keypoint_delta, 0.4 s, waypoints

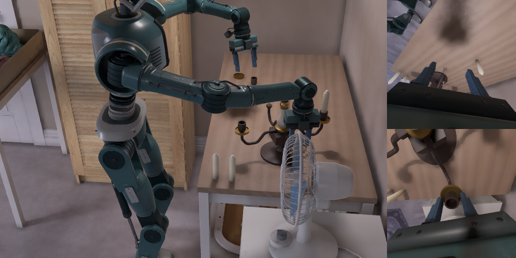R 328 961 1382, 0 100 0, 100 0 2, 42. L 188 897 1855, 12 97 -23, 88 0 47, 72. Base. Camera 1940, -2 54 84, 100 3 0

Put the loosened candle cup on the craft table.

R500500500520499547480499454 B500500500
